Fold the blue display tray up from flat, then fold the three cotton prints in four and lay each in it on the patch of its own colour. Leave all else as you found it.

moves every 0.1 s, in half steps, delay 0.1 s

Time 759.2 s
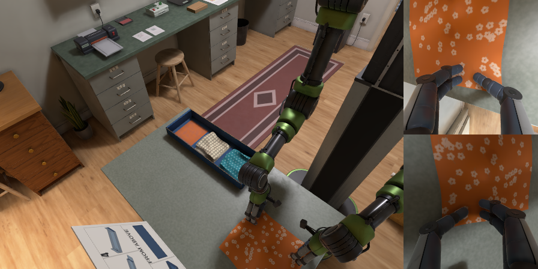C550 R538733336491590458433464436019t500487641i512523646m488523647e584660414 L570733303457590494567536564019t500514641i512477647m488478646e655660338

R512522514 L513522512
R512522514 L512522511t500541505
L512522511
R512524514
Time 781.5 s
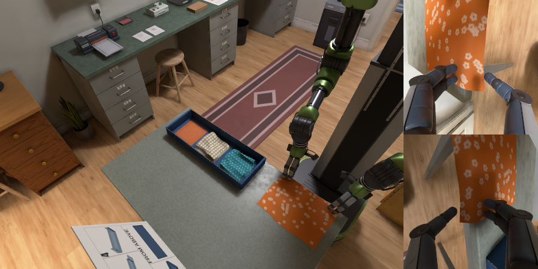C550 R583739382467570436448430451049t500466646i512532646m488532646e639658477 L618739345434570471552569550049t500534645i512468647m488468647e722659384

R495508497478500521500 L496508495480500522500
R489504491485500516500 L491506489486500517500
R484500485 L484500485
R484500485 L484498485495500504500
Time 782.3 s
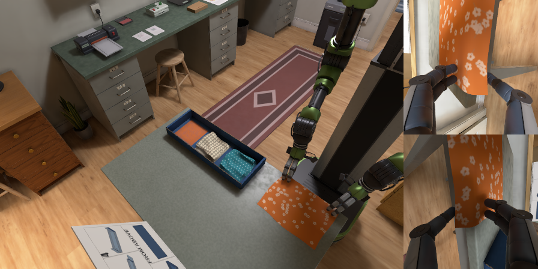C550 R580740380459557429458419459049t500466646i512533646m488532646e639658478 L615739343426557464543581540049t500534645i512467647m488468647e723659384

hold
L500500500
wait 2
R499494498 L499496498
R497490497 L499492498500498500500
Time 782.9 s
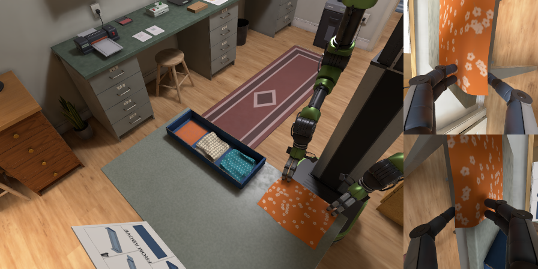C550 R580740380459557429458419459049t500466646i512533646m488532646e639658478 L615740343426557464543581540049t500534645i512467647m488468647e723659384

R499484498499500498500 L499486498
R501480502 L501480502
R504476505 L504476505
R506474508 L505472506
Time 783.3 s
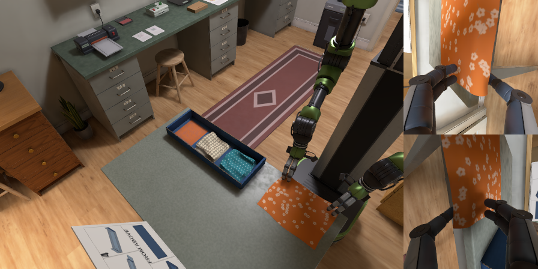C550 R580737380460557428457419460049t500466646i512533646m488532646e640658479 L615737342426557463542581541049t500534645i512467647m488468647e724659384

R505472506 L505472506
R505472503 L504472505
R503472500 L501472502
R500474500 L500474500
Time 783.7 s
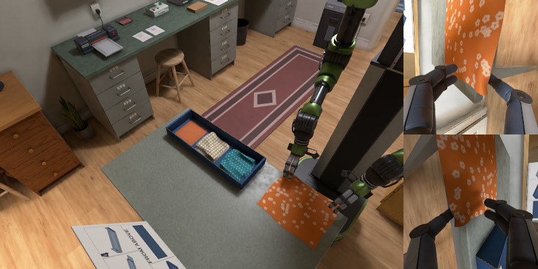C550 R581733380460557428457419460049t500466646i512532646m488532646e641657481 L616733343426557463542581541049t500534645i512467647m488468647e726658384

R497476497 L497476497
R496478498 L497480497
R497484497 L497486497
hold
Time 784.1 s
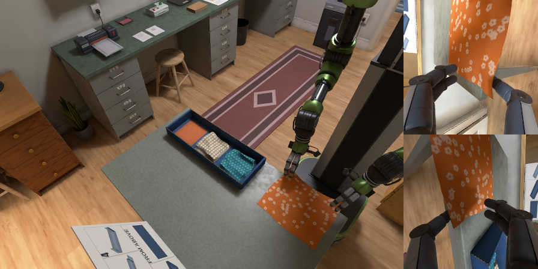C550 R581729380460557428457419460049t500466646i512533646m488532646e641657481 L616729343426557463542581541049t500534645i512467647m488468647e727658385

hold
hold
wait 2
R501502502t500504500i500496500m500497501 L501500502t500496500i500504500m500504500
R503504503t500512500i500488500m500489501 L503504503t500488500i500512500m500512500
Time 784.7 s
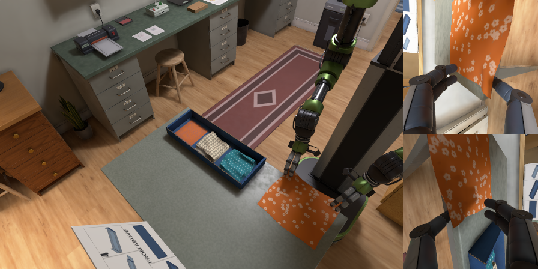C550 R580728380460557428457419460048t500467646i512532646m488532646e641657481 L615729343426557463542581541048t500533645i512468647m488468647e726658385

R504506505t500512500m500488500 L505506503i500512500m500512500
R504506505t500513500i500488500m500487500 L505506503t500488500i500512500m500512500
R505506503t500504499i500497499m500497499 L503504503t500496499i500503499m500503499
R505506503t500513495i500490497m500490497 L503506503t500493498i500505499m500505499
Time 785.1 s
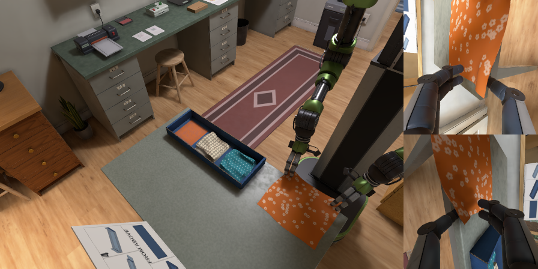C550 R581729380460557428457419460022t500480646i512519646m488519647e641657481 L616730343426557463542581541023t500520645i512481647m488481647e727658385

R504506502t500502500i500498500m500498500 L504506505t500493498i500505498m500505498
R503506503t500511497i500492498m500491498 L505508503t500499501i500502501m500502501
R504506505t500498502i500501501m500500501 L505506503t500500501i500500501m500500501
R504506505t500504499i500496499m500496499 L504506505t500491497i500508498m500508498
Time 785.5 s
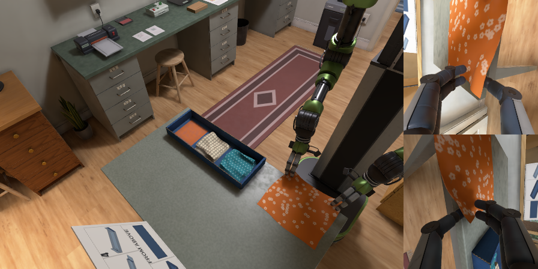C550 R582731381460557428457419460008t500488643i512514645m488513645e641657482 L616731344426557463542581541017t500517645i512483646m488483646e727658385

R504508505t500508497i500492498m500492498 L504506505t500499500i500502500m500502500
R504506505t500510496m500492497 L504506505t500493498i500506498m500506498
R503504503t500506498i500495499m500495499 Lt500504502i500498501m500498501
Rt500500501i500500501m500499501 Li500498501m500498501
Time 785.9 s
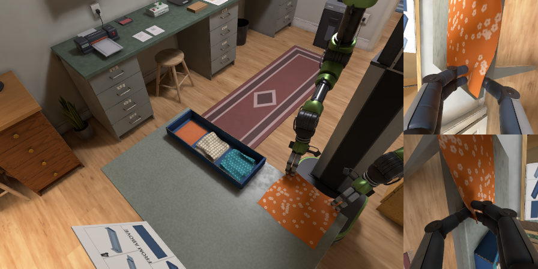C550 R582732381460557428457419460000t500494642i512508644m488508644e642657482 L617732344426557463542581541008t500513644i512487645m488488645e728658384

Rt500498502i500501501m500501501
Rt500497502i500502501m500501501 Lt500502501m500498501
hold
Rt500497501i500502501m500502501
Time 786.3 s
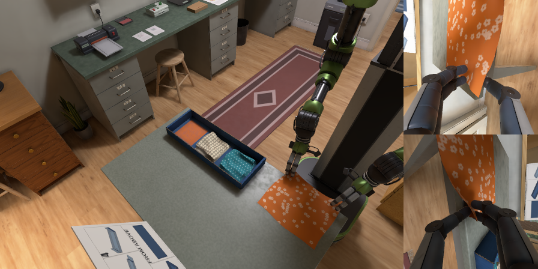C550 R582732381460557428457419460000t500492644i512509645m488509645e642657482 L617732344426557463542581541014t500516645i512486646m488485647e728658384

Rt500498501
Rt500498501
Ri500501501
Rt500501500i500499500m500499500 Lt500495500i500504500m500505500
Rt500505498i500497499m500497499
Ri500496499m500496499 Lt500495500i500505500m500505500
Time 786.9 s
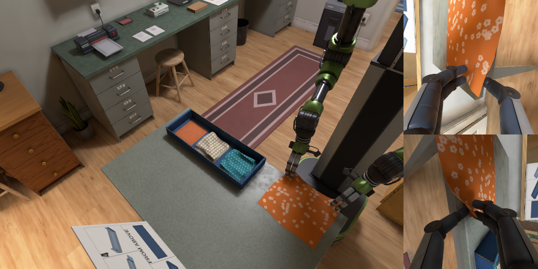C550 R582732381460557428457419460003t500490644i512510646m488510646e642657482 L617732344426557463542581541010t500515646i512487647m488487647e728658384

Rt500505498i500496499 L500500500t500500499i500505500m500506500
Rm500497499 Lt500501499i500505500m500505500
Li500505500m500506500
Li500505500m500506500
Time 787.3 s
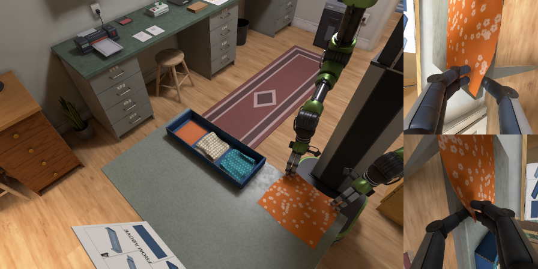C550 R582732381460557428457419460000t500494643i512508645m488507645e642657482 L617732344426557463542581541004t500514645i512493647m488493647e728658384

Ri500498499 Li500505500m500506500
Li500505500
Lt500498500i500502499m500503499
Lt500494498i500504498m500504497
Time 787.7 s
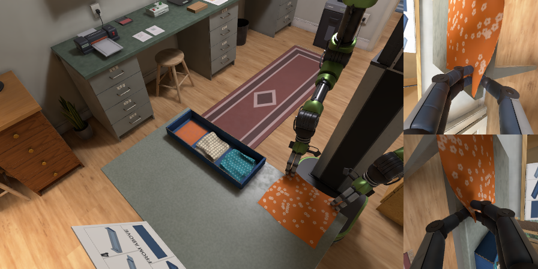C550 R582732381460557428457419460000t500494643i512507645m488507645e642657482 L617732344426557463542581541000t500514645i512498647m488499647e728658384

Lt500495499i500502498m500503498
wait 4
Li500503499m500504498
hold
Lt500496498
hold
hold
hold
R500474497 L500474497m500504498
R500448494 L500450494t500495498
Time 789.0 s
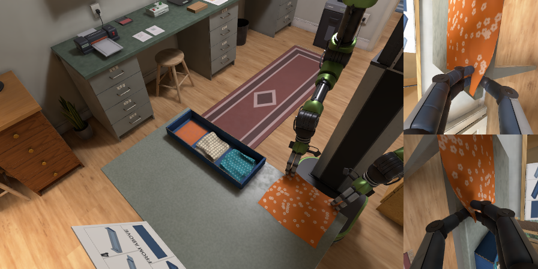C550 R582732381460557428457419460000t500494643i512507645m488507645e642657482 L617732344426557463542581541000t500512645i512498646m488499646e728658385

R501428492501500502500 L501430492
R499420490 L501426489i500504498
R501420486 L503424485m500505498
R502420480 L502424480
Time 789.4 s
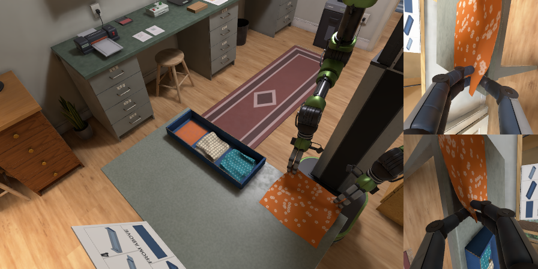C550 R582721380459557429457419459000t500494643i512507645m488507645e642656484 L617722343426557463542581541000t500512645i512498646m488499646e729657386

R502422475 L501422476t500494498
R499422472 L501422473500500500500
R499422472 L499422472
R501422470 L501424470
